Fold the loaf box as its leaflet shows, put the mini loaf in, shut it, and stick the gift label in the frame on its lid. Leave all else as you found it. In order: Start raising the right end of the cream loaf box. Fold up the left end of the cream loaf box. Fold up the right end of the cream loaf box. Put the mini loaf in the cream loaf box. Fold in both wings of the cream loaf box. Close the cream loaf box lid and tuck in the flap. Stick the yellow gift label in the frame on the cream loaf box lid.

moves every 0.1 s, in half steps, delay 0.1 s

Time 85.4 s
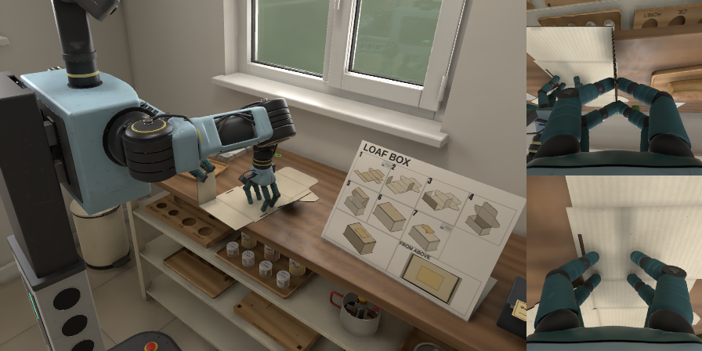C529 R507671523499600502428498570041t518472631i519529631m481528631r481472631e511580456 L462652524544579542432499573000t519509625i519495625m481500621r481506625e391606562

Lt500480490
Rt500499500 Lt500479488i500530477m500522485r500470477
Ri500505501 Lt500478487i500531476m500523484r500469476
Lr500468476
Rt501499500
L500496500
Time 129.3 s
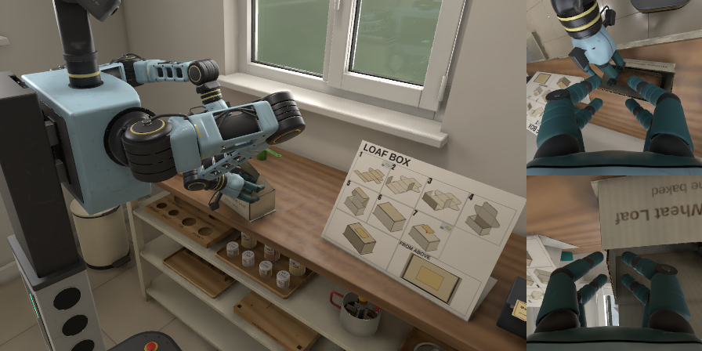C529 R500650505568549555440493580023t518479631i519519631m481519631r481481631e514575450 L480621514537590477447541574034t518525631i519475631m481475631r481525631e397583567

hold
hold
R486488487
R471478477
R457466463e496490504
R458464455e498488502
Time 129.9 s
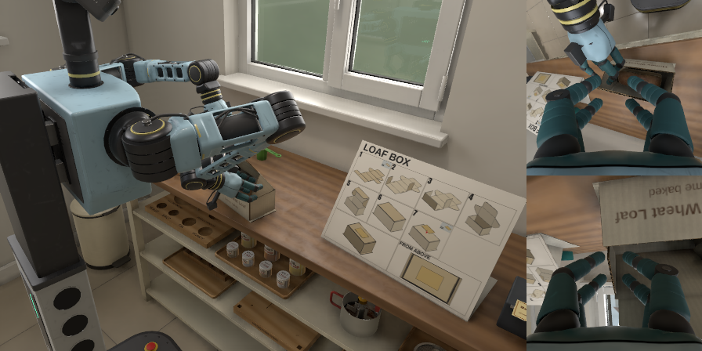C529 R497648503568549555440493580022t518480631i519519631m481519631r481481631e514574450 L480621514537590477447541574034t518525631i519475631m481475631r481525631e397583567

R499478458e510480481 Lr500502501
R550496464e526476451
R595512469496500504500e545484404
R617516470491500509500e556494361 Lr500501500
R624518473484498518500e555504330
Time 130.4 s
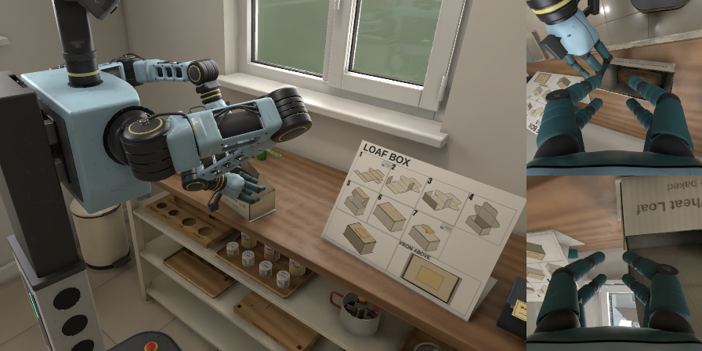C529 R508647496566552554440494580022t518480631i519519631m481519631r481481631e520571439 L480621514537590477447541574034t518525631i519475631m481475631r481526632e397582567

R624516479477498525500t500499500i500502500m500501500r500498500e542510322
R622508496473496531500e522512346
R621504516472494534500t500494500i500507500m500507500r500493500e509514386
R614494545472494536500t500490500i500511500m500511500r500490500e503512441 Lr500499500
R605488568472494536500t500494500i500506500m500506500r500494500e500500502
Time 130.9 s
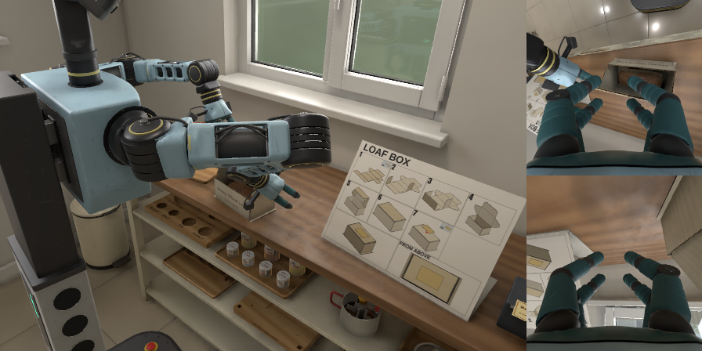C529 R529649497554572544440497580033t518475631i519524631m481524631r481475631e525573413 L480621514537590477447541574034t518525631i519475631m481475631r481526631e397583567

R583482591472494536500t500486500i500515500m500514500r500486500
R557482604472494536500t500495500i500506500m500506500r500494500
R513484609472494536500t500485500i500516500m500516500r500484500
R470488608472494536500t500486500i500515500m500516500r500485500 Lr500499499
R435496600472496536500t500487500
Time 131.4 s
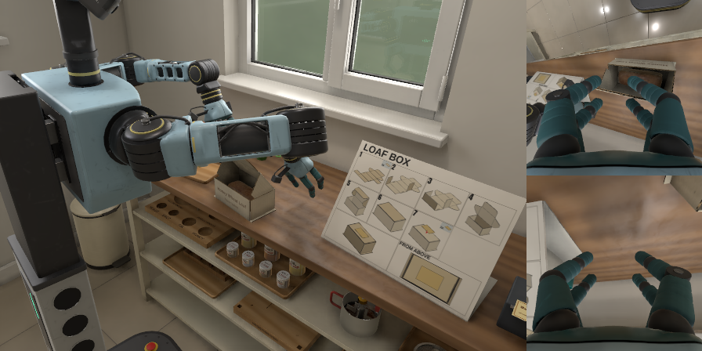C529 R539648518532591527437498578072t518456631i519543631m481544631r481457631e523572429 L481621514537590477446541574034t518525631i519475631m481475631r481525631e397582567

R416502594472496536500
R406506590472496536500
R402506588472494536500m500501500r500498500
R399506586472494536500
R403508580474494533500 Lr500501501
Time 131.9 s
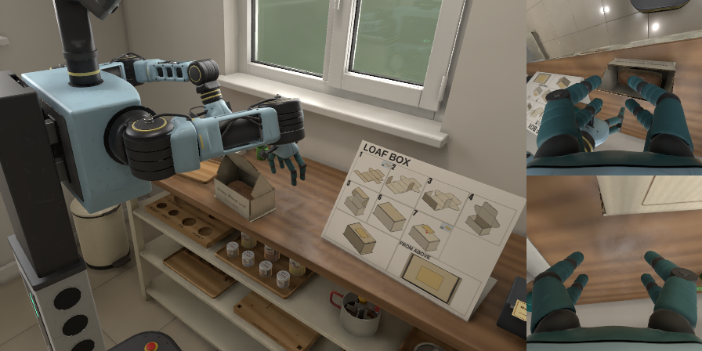C529 R523649534511599511436499577080t518452631i519548631m481549631r481452631e512578454 L480621514537590477446541574034t518525631i519475631m481475631r481525630e397582566

R426506557481496524500
hold
R481500510497500506500
Lr500501500
hold
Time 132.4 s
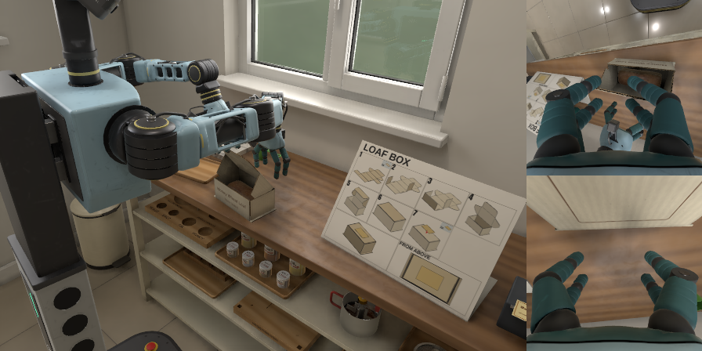C529 R514650541499600502435498576080t518452631i519548631m481549631r481451631e501582466 L480621514537590477447541574034t518525631i519475631m481475631r481525631e397582567

Lr500501500
hold
R495498493
R475500479500498498500e520486484
R458502465500494500500e534478468
R458510465
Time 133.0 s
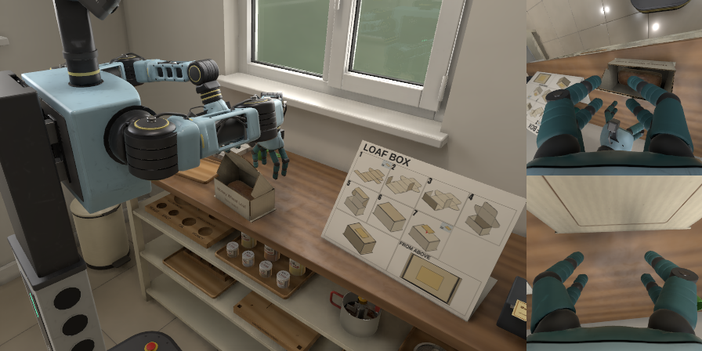C529 R510650539500600502434498575080t518452631i519548631m481549631r481451631e503581463 L480621514537590477447541574034t518525631i519475631m481475631r481526631e397583567

R468516471 L497502494
R484518486 L486512486500498500500
R491514493 L473528473500494500500
R498510496 L466544466
R498506498 L465552462
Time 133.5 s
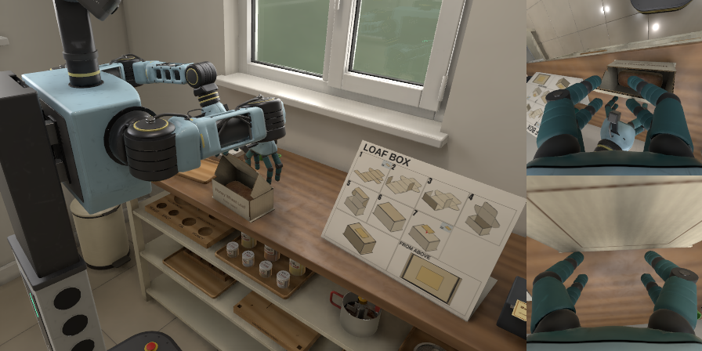C529 R508653537499600502433498574080t518452631i519548631m481549631r481451631e506580461 L478624511537590478445541573034t518525631i519475631m481475631r481525631e396584567

L474540469
hold
hold
hold
L500502498t500501500
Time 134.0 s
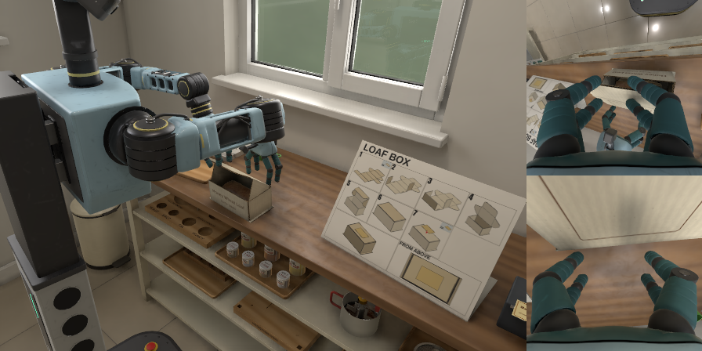C529 R508654537499600502433498574080t518452631i519548631m481549631r481451631e506581461 L474629508537590478445541573034t519525631i519475631m481475631r481526631e395586567

hold
R498496498
R493484505500490500500
R481468508500482500500
R463454492
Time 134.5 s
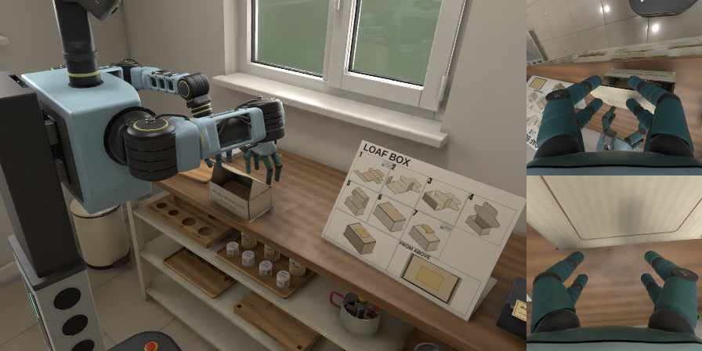C529 R506651538499600502429498570080t518452631i519548631m481549631r481451631e505580462 L474629508537590478445541573034t519525631i519475631m481475631r481526631e395587567

R450448472
R455468463
R472492469500498500500 L500500496
R490512485
R502520498 L500502496r500500501
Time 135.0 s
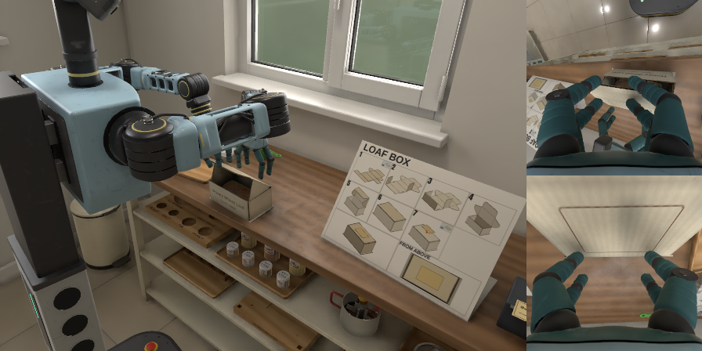C529 R500647533499600502427498568080t518452631i519548631m481549631r481451631e509576458 L474629508537590478445541573035t519526631i519475631m481475631r481526631e395587567

R504518500 L492512487500490500500t500500499
R500514498 L483526474500484500500
R497510492 L474540467500482500500
R495508491 L472550465
R495510491 L472556469
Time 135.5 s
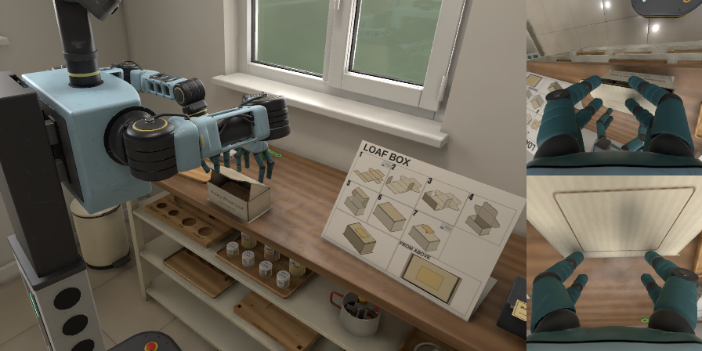C529 R500650533499600502427498568081t518451631i519548631m481549631r481451631e509578458 L472634504539590481439541568035t519526630i519475631m481475631r481524631e395589567

R495512493 L472564471t499500500r500502500
R495512495 L477566478r500503500
R495510495 L482566482
R495506495 L489548489t500499501r500503500
hold
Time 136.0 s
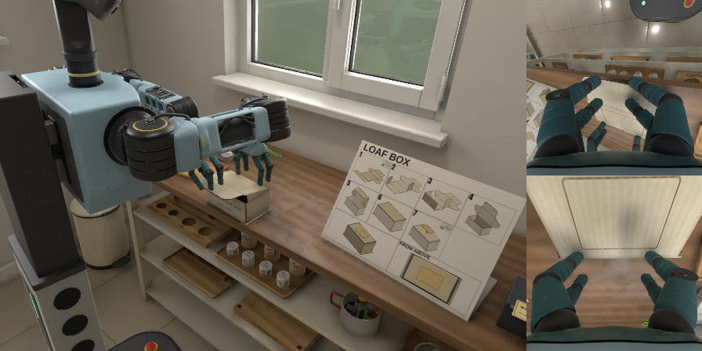C529 R499652532499600502427498568081t518451631i519548631m481549631r481451631e509579458 L468647500539590481439541568035t518526631i519475631m481475631r481525631e393595566

R498502496 L496512496
Lr500503501
Rt501500500
hold
hold
R502506498e496498504 Lr500503500
